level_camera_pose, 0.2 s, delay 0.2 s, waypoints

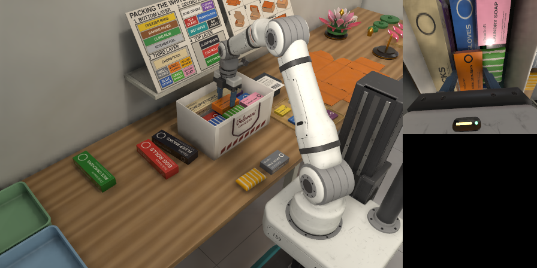R 100 835 1181, -1 100 -1, 68 0 -73, 59. Base. Camera 986, 0 65 76, 100 0 0
R525709545499600499568500427059 B500500500

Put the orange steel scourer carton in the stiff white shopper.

R528709541499600499568500426049 B501500500
